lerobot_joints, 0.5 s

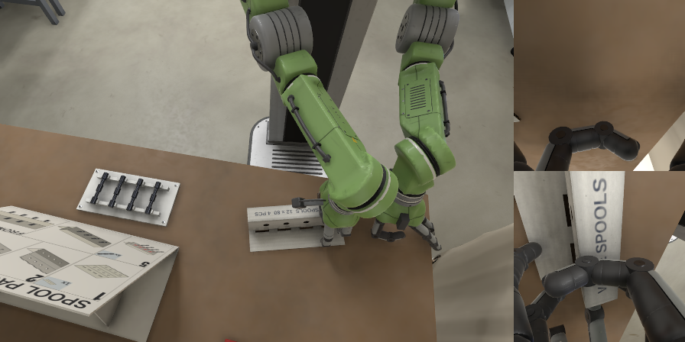R joints -24 9 54 32 137 132 -31, 487 14 37, -19 1 -98, -97 -14 19, 23, tips 19 -63 147, 18 -24 94, -18 19 148, -18 -28 147. L joints -10 -21 61 57 145 97 66, 526 141 -2, 28 4 -96, 8 100 6, 126, tips 18 99 131, 18 -112 119, -18 22 97, -18 103 128. Torso joints 738. Base. Camera 730 -121 692, -45 -4 -89, -7 100 -1
{"right_j1.pos": -24.5, "right_j2.pos": 9.4, "right_j3.pos": 53.7, "right_j4.pos": 31.8, "right_j5.pos": 136.9, "right_j6.pos": 132.3, "right_j7.pos": -30.9, "right_grip.pos": 18, "right_thumb_x.pos": 18.6, "right_thumb_y.pos": -63.2, "right_thumb_z.pos": 146.7, "right_index_x.pos": 18.4, "right_index_y.pos": -24.5, "right_index_z.pos": 94.2, "right_middle_x.pos": -18.4, "right_middle_y.pos": 18.8, "right_middle_z.pos": 148.1, "right_ring_x.pos": -18.4, "right_ring_y.pos": -28.1, "right_ring_z.pos": 146.8, "left_j1.pos": -10.1, "left_j2.pos": -21.3, "left_j3.pos": 60.9, "left_j4.pos": 56.9, "left_j5.pos": 145.4, "left_j6.pos": 97.0, "left_j7.pos": 65.8, "left_grip.pos": 100, "left_thumb_x.pos": 18.4, "left_thumb_y.pos": 98.7, "left_thumb_z.pos": 130.8, "left_index_x.pos": 18.4, "left_index_y.pos": -112.1, "left_index_z.pos": 118.7, "left_middle_x.pos": -18.4, "left_middle_y.pos": 21.7, "left_middle_z.pos": 97.5, "left_ring_x.pos": -18.4, "left_ring_y.pos": 103.4, "left_ring_z.pos": 128.0, "t1.pos": 737.7, "forward.pos": 0.0, "left.pos": 0.0, "turn_left.pos": 0.0}

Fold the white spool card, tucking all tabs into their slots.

{"right_j1.pos": -24.4, "right_j2.pos": 9.6, "right_j3.pos": 54.0, "right_j4.pos": 31.5, "right_j5.pos": 136.6, "right_j6.pos": 132.7, "right_j7.pos": -31.2, "right_grip.pos": 18, "right_thumb_x.pos": 18.6, "right_thumb_y.pos": -63.5, "right_thumb_z.pos": 146.8, "right_index_x.pos": 18.4, "right_index_y.pos": -24.2, "right_index_z.pos": 95.0, "right_middle_x.pos": -18.4, "right_middle_y.pos": 10.9, "right_middle_z.pos": 145.7, "right_ring_x.pos": -18.4, "right_ring_y.pos": -22.0, "right_ring_z.pos": 145.7, "left_j1.pos": -12.7, "left_j2.pos": -20.8, "left_j3.pos": 59.5, "left_j4.pos": 55.6, "left_j5.pos": 140.8, "left_j6.pos": 95.5, "left_j7.pos": 69.1, "left_grip.pos": 100, "left_thumb_x.pos": 18.4, "left_thumb_y.pos": 98.6, "left_thumb_z.pos": 130.8, "left_index_x.pos": 18.4, "left_index_y.pos": -96.2, "left_index_z.pos": 134.7, "left_middle_x.pos": -18.4, "left_middle_y.pos": 21.5, "left_middle_z.pos": 97.0, "left_ring_x.pos": -18.4, "left_ring_y.pos": 103.5, "left_ring_z.pos": 127.9, "t1.pos": 737.2, "forward.pos": 0.1, "left.pos": 0.1, "turn_left.pos": 0.0}
